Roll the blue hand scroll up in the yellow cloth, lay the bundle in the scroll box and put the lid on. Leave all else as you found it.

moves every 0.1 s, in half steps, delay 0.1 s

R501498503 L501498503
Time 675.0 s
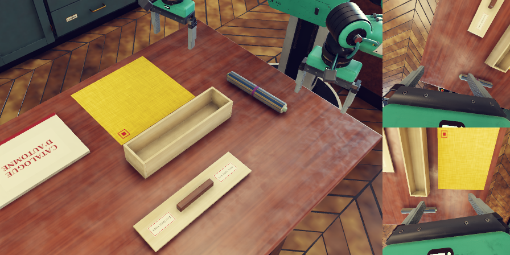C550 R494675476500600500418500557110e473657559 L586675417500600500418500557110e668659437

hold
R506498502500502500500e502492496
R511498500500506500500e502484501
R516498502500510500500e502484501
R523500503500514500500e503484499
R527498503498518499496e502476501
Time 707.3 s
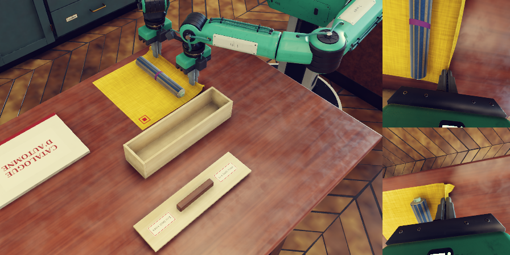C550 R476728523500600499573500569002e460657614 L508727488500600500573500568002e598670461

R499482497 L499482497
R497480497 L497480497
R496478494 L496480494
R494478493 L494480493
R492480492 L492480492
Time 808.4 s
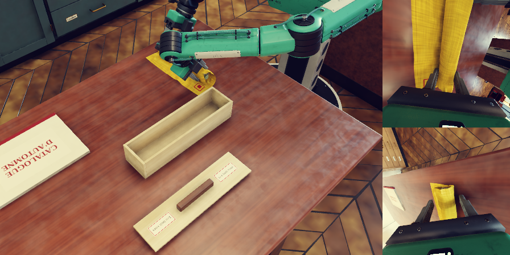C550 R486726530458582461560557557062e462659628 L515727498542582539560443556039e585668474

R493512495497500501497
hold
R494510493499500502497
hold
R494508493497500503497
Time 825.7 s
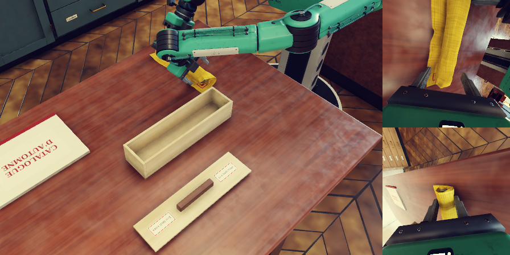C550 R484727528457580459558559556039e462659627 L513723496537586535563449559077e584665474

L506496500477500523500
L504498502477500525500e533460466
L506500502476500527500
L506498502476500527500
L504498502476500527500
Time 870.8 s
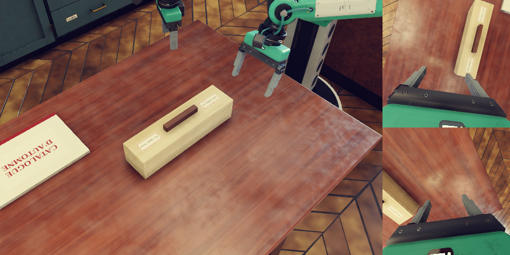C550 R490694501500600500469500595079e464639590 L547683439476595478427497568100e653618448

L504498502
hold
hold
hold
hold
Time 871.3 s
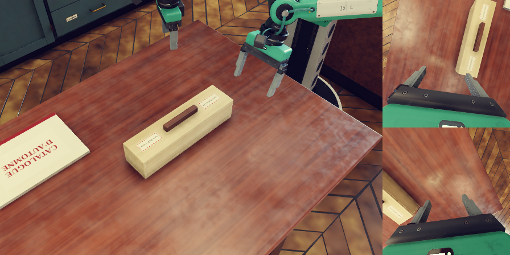C550 R489694501500600500469500595079e464639590 L548683439477595479427498568100e653618448

hold
hold
hold
hold
hold
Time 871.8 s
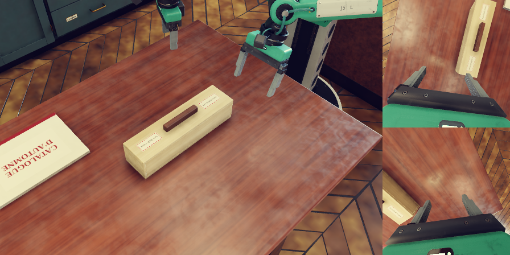C550 R489694501500600500469500595079e464639590 L548683439477595479427498568100e653618448

done
